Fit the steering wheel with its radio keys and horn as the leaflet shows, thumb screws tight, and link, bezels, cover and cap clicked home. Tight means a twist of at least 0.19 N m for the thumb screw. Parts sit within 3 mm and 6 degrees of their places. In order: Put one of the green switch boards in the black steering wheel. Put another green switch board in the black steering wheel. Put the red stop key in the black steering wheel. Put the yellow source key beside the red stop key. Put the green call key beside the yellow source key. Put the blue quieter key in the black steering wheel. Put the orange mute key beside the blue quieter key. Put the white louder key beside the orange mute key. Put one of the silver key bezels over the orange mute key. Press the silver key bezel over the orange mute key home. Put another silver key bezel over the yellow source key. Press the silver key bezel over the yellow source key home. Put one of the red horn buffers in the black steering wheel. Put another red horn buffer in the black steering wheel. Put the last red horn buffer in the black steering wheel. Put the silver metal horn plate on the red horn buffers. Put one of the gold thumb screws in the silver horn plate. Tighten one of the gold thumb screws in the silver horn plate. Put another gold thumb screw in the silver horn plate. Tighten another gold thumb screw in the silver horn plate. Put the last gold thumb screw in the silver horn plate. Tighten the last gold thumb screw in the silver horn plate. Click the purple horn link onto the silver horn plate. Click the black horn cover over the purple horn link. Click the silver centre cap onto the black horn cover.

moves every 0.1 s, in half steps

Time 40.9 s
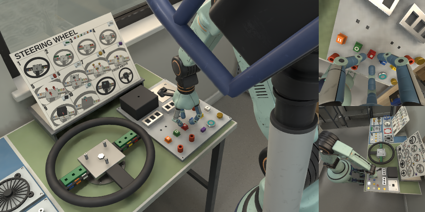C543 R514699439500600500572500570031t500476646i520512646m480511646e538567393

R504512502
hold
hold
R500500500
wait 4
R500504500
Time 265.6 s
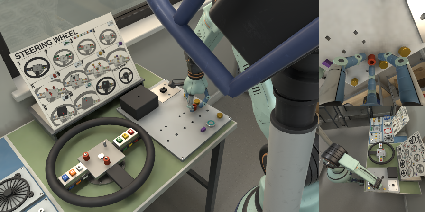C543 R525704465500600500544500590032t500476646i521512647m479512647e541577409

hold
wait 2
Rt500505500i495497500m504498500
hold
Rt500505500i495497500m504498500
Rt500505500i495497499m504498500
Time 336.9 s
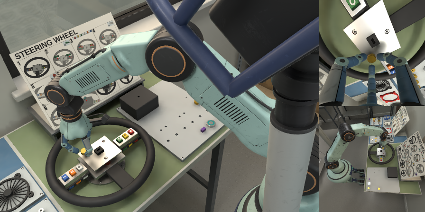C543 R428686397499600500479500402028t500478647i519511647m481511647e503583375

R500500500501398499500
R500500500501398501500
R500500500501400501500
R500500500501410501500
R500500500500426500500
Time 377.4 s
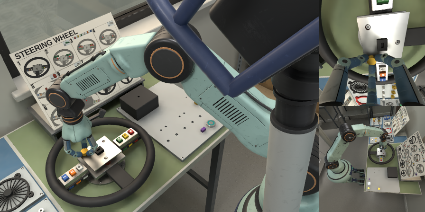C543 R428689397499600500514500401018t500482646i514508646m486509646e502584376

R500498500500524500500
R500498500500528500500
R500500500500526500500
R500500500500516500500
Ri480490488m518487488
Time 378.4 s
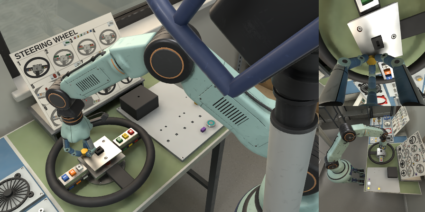C543 R428689397499600500489500401018t500482646i515508646m486509646e502584375

R500500500500524500500
R500500500499522501500
R500500500499514501500m517486488
hold
hold
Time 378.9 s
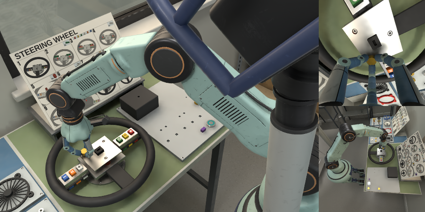C543 R428689397498600500476499403018t500482646i514508646m486509646e502584375

hold
hold
R500500500500510500500
R500500500499520499500
R500500500499522499500
R500500500500522500500
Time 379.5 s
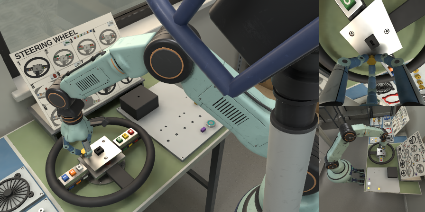C543 R428689397499600500464499407018t500482646i514508646m486509646e502585376

R500500500500514500500
hold
hold
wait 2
R500500500500520500500
R500500500500538500500
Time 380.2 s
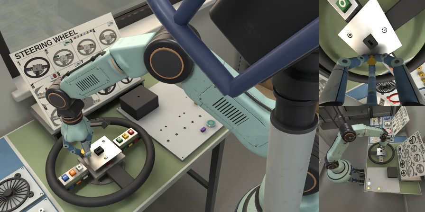C543 R428689397499600500455499411018t500482646i514508646m486509646e502585376

R500498500500544500500
R500498500500544500500
R501500501499546501500i480491488m517485488
R501500501499544501500
R500498500500526500500
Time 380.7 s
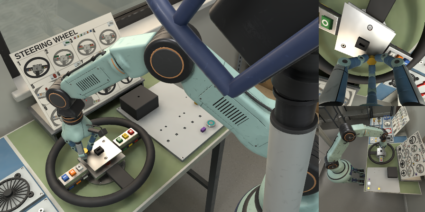C543 R428689397498600500423499436018t500483646i514508646m486509646e502584376

R500498500500510500500
hold
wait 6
Rt500508497i489495495m509492495
Rt500501500i499500500m501500500
R501498501t500498500i502501500m498501500
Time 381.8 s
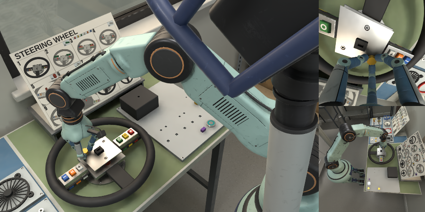C543 R428688397499600500420499439019t500482647i515508647m485509647e502584375

Rt500497500i502501500m497501500
hold
hold
hold
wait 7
R499502499500476500500
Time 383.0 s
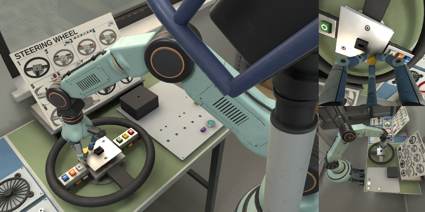C543 R428688398498600500420499440025t500479647i517509647m482510647e502584376

R499502499500450500500
R500500500501430499500i501501500
R501500501501420499500
R500500500500416500500
R500500500501416501500m499500500
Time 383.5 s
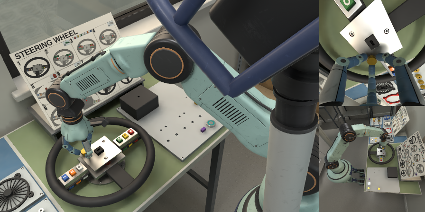C543 R428688398499600500472499404025t500479647i518510647m482510647e502585376

R500500500501424501500
R500500500500440500500
R500500500500466500500
R500500500500488500500
hold
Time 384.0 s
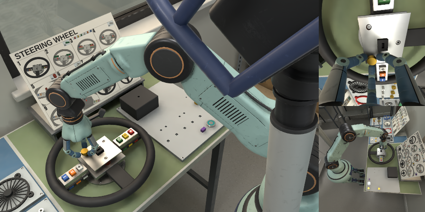C543 R428688398499600499516500401026t500479647i518510647m482510647e502584376

hold
Rt500505500i495497500m505498500
hold
Rt500505500i495497500m505497500
Rt500503499i495497498m504498498
Rt500509495i487493493m512493493
Rt500515492i480489487m519489488
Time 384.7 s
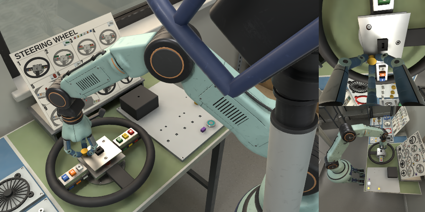C543 R428688398499600499516500401019t500482647i515509648m485509647e502584376

Rt500512494i484491491m515492492
hold
hold
R500498500500520500500
R500498500500540500500
R500500500500548500500
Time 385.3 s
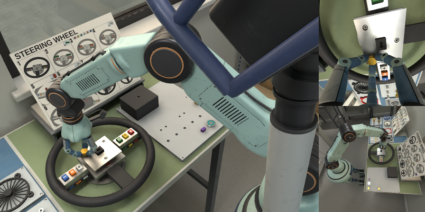C543 R428689398499600500506500400018t500483646i516508647m486509646e502584376

R500500500500548500500t500512494i482493490m514490491
R500498500500548500500t500513493i479492488m515488490
R501498499500546500500t500515493i477491487m516486489
R501498499500528500500t500516492i476491486
hold
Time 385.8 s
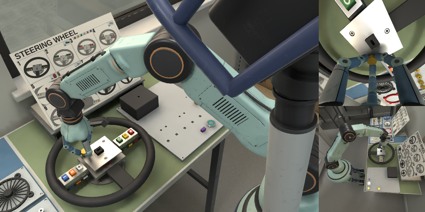C543 R428689398499600500464500407018t500483646i516507647m487510646e502584375

R500498500500502500500m516485488
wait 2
Ri476492487m516485489
hold
R501496499
hold
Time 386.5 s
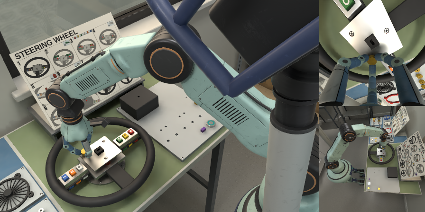C543 R428689398499600500463500407018t500483646i516507647m487509646e502584375

Ri476493486m515484489
hold
hold
R500496500500522500500
R500498500500542500500
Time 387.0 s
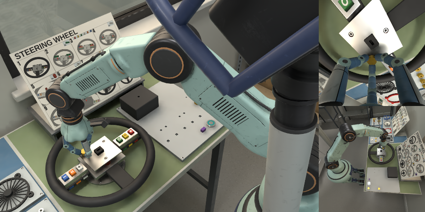C543 R428689398499600500461500408018t500483646i516508647m486509646e502584375

R500498500499548501500
R500498500499548501500
R500498500499548499500
R501498499499546499500
R500498500500530500500t501516492i475494487m514482489
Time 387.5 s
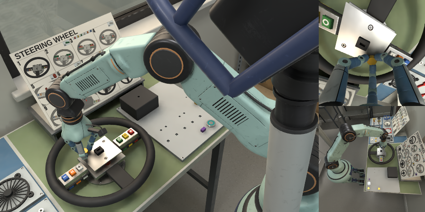C543 R428689397499600500423499436018t500483646i516506646m487511646e502585376

hold
Rt501516492i475497487m513480488
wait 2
Rt500508496i488497494m508491495
Rt500499500i500499500m501500500
Rt500498500i502501500m498501500
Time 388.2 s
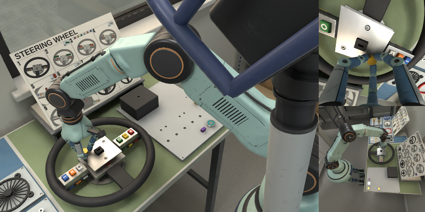C543 R428689398499600500421499439018t500483646i516505646m487511646e502585376

Rt500497500i502502500m496501500
hold
hold
hold
Ri501502500
Ri500503500m499499500
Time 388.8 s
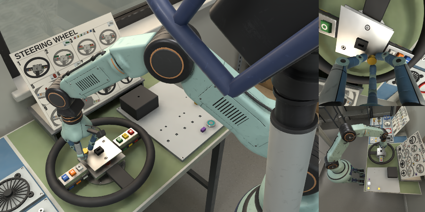C543 R428688398499600500420499440026t500479646i519508647m484513646e502584376

Rm498498500
hold
Rt500499500i500501500
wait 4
R500502500
hold
hold
